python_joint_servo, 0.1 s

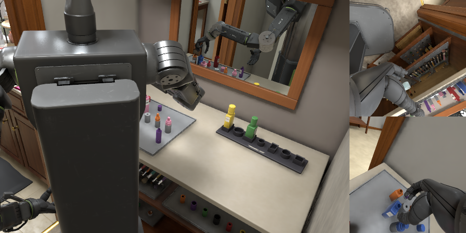R joints 35 31 -42 90 46 -61 -1, 564 -134 939, -1 0 -100, 80 60 0, 39, tips 12 14 104, 20 65 105, 6 65 105, -8 34 55, -18 33 50. L joints -54 7 2 97 107 -49 55, 147 115 815, 64 -73 22, -5 25 97, 81, tips 13 10 103, 18 -89 104, 3 -90 105, -11 -90 102, -24 -88 86. Torso joints 848. Base. Camera -620 -2 1621, 78 -28 -56, -28 -96 8
right.servo_j([0.614, 0.549, -0.739, 1.565, 0.811, -1.063, -0.025])
right.gripper.move(0.039)
right.move_thumb(0.012, 0.014, 0.104)
right.move_index(0.020, 0.065, 0.105)
right.move_middle(0.006, 0.065, 0.105)
right.move_ring(-0.008, 0.034, 0.055)
right.move_little(-0.018, 0.033, 0.050)
left.servo_j([-0.940, 0.123, 0.039, 1.686, 1.861, -0.864, 0.964])
left.gripper.move(0.081)
left.move_thumb(0.013, 0.010, 0.103)
left.move_index(0.018, -0.089, 0.104)
left.move_middle(0.003, -0.090, 0.105)
left.move_ring(-0.011, -0.090, 0.102)
left.move_little(-0.024, -0.088, 0.086)
torso.move(0.848)
base.move(0.000, 0.000, 0.000)

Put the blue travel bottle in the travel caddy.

right.servo_j([0.606, 0.542, -0.744, 1.550, 0.801, -1.043, -0.031])
right.move_index(0.020, 0.064, 0.105)
right.move_middle(0.005, 0.064, 0.105)
right.move_little(-0.017, 0.033, 0.050)
base.move(0.000, 0.000, 0.001)
